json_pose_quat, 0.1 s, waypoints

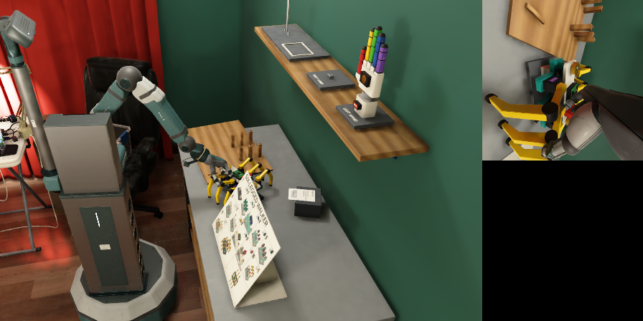R -99 -569 113, -68 -40 -61, 61 -78 -17, 52, tips 15 2 125, 14 91 126, 7 45 63. Base. Camera -1552 -529 1258, 81 -6 -58, -7 -100 0
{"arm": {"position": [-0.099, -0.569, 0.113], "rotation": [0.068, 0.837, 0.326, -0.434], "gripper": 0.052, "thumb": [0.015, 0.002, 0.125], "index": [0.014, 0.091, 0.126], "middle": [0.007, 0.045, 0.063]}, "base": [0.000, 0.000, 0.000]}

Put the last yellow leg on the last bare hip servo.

{"arm": {"rotation": [0.069, 0.837, 0.326, -0.433], "gripper": 0.057, "thumb": [0.015, -0.003, 0.124], "index": [0.014, 0.095, 0.126], "middle": [0.007, 0.044, 0.064]}}
